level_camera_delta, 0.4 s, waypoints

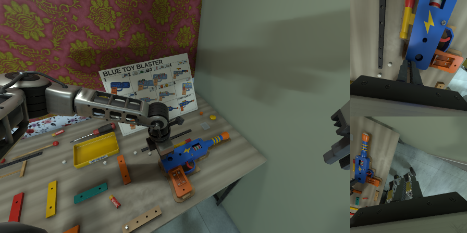R 322 258 138, 0 100 0, 89 0 -46, 15. L -48 488 282, 0 100 0, 45 0 -89, 8. Base. Head 12 45. Camera 545, 0 71 71, 100 0 0

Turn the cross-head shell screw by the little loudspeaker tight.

R500500500500499500500 L500501500500499500515 B500500500 E498500
